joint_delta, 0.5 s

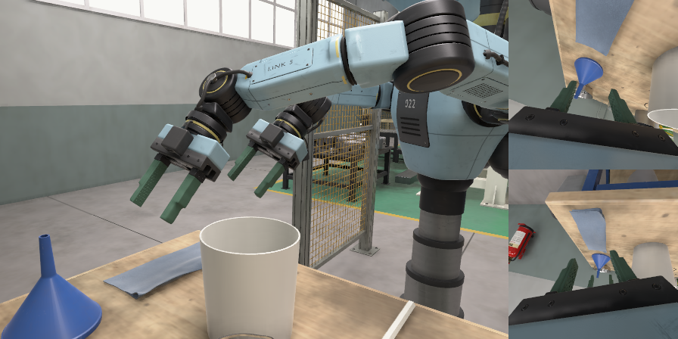R joints 94 -6 -98 79 -127 64 -136, 527 179 1036, 64 29 -71, -68 65 -34, 60. L joints 104 31 -118 68 68 -65 98, 677 328 1039, 53 37 -76, -73 66 -19, 60. Torso joints 300. Camera 583 849 1194, -10 -98 -19, -99 10 0

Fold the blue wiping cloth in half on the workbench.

R501500501500502501499500 L500498502497502498497500
